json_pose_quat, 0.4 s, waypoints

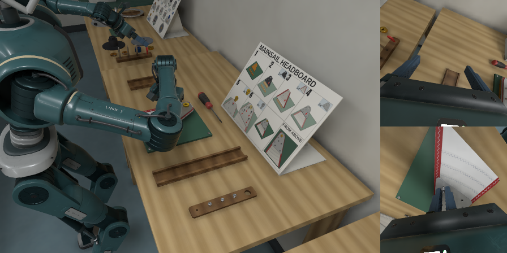R 417 -77 907, -1 1 -100, -75 66 2, 10. L 446 365 1030, 70 11 -71, 15 -99 0, 110. Base. Camera 168 -885 1541, 30 71 -63, 92 -39 0
{"right": {"position": [0.417, -0.077, 0.907], "rotation": [0.004, 0.415, -0.910, -0.007], "gripper": 0.010}, "left": {"position": [0.446, 0.365, 1.030], "rotation": [0.028, -0.922, -0.071, -0.380], "gripper": 0.110}, "base": [0.000, 0.000, 0.000]}

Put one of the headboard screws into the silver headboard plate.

{"right": {"position": [0.418, -0.077, 0.897], "gripper": 0.000}, "left": {"position": [0.445, 0.365, 1.030]}}
